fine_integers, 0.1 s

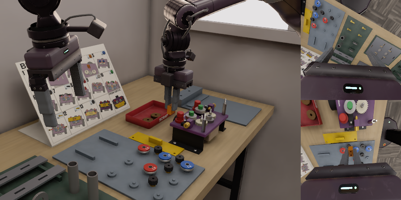R 523 -125 162, 1 0 -100, -100 1 -1, 14. L 523 287 304, -4 -14 -99, -36 92 -12, 110. Base. Camera 85 652 541, 51 -77 -38, -82 -57 3
52317,-12470,16239,-22099,22277,-69,1362,52294,28666,30380,5617,-30180,2005,11000,0,0,0

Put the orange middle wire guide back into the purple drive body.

51146,-19123,16670,-22145,22332,-20,871,52324,28631,30391,5622,-30186,1976,11000,2,4,2
